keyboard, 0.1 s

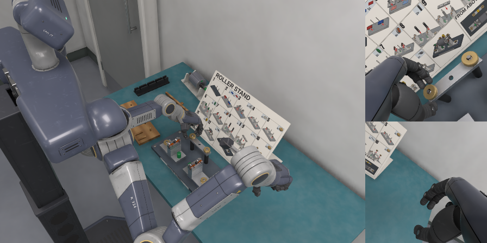R 225 762 493, 0 100 0, 79 0 61, 37, tips 15 21 124, 24 73 125, 6 73 125, -10 41 66, -22 39 60. L 38 1017 918, -1 100 -1, -88 -1 -48, 32, tips 15 -24 124, 25 -72 126, 5 -71 125, -10 -41 59, -22 -40 53. Base. Camera 1130, 0 71 70, 100 0 0

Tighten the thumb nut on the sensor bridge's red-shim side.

L> s1 q7 little 1 2 2
